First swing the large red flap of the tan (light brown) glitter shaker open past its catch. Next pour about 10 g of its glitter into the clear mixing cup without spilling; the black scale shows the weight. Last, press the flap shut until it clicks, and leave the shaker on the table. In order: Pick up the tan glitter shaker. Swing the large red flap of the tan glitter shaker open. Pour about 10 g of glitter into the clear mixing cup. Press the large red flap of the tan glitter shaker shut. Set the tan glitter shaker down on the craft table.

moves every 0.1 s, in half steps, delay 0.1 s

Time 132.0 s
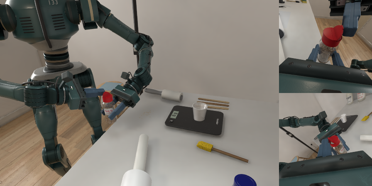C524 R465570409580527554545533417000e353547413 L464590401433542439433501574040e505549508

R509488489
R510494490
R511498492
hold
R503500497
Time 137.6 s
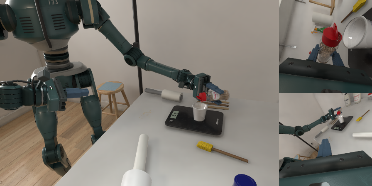C524 R454565399580527554545533417000e345545409 L576588417547509412502599511040e490564506

L493484499500500466500
L493484499500500466500
L490484499501500467500
L489484497501500467500
L490482499501500470500e490508493
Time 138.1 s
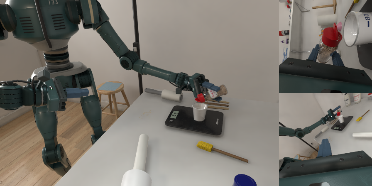C524 R454565399580527554545533417000e345545409 L574584416548495412533594513040e485567501

L494490500501500482500e494506500
Le497502500
L500498500499500499500
hold
hold
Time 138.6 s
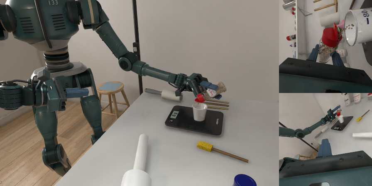C524 R454565399580527554545533417000e345545409 L573582416547490412544589513040e483568500

hold
hold
hold
L497498500500500497500
L497498500501500496500
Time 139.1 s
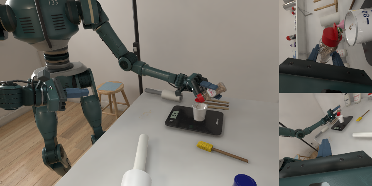C524 R454565399580527554545533417000e345545409 L573582416547490412544589513040e483568499

hold
hold
hold
hold
L499498501499500499500
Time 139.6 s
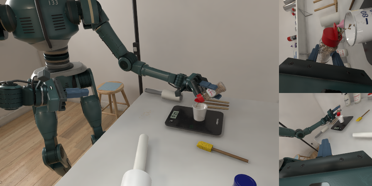C524 R454565399580527554545533417000e345545409 L572582416547490412545588514040e483568500

hold
hold
L500500500501500499500
hold
hold
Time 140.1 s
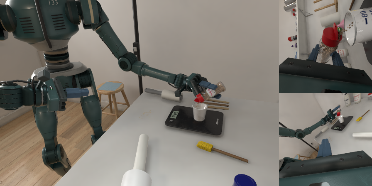C524 R454565399580527554545533417000e345545409 L572582417547489412546588514040e483568499

hold
hold
L504506501499500513500
L510512501497500525500
L511514500499500530500
